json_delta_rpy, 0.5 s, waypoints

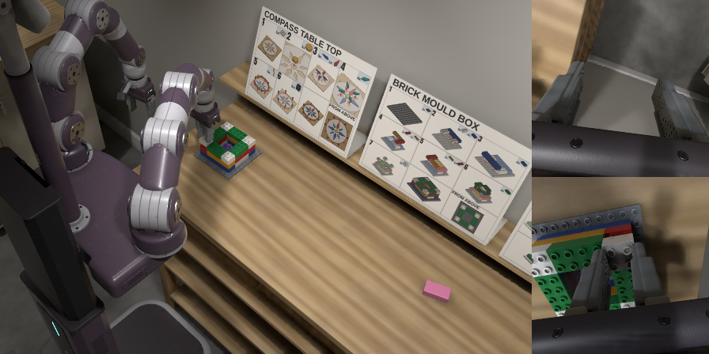R 485 120 94, 0 0 -100, -3 100 0, 25. L 392 313 130, 0 0 -100, -20 98 0, 70. Base. Camera -408 -943 1448, 49 44 -75, 68 -73 2

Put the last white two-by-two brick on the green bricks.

{"right": {"position": {"x": -0.2, "y": 0.7, "z": -8.1}, "grip": 0.22}, "left": {"position": {"x": 0.0, "y": -0.1, "z": 0.0}, "rotation": {"roll": 0.2, "pitch": 0.1, "yaw": -0.2}}}
